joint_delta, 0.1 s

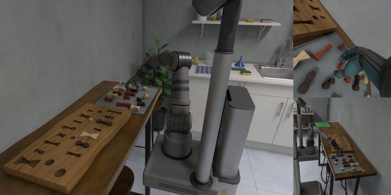R joints 84 16 33 98 28 51 -72, 388 -308 83, 0 0 -100, 100 7 0, 35, tips 13 15 105, 20 63 106, 6 63 105. Torso joints 590. Base. Camera 1 746 580, 24 -87 -43, -96 -27 1

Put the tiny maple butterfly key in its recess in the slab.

R542618477361459633365499t501500500i500500500m500500500 B500500500
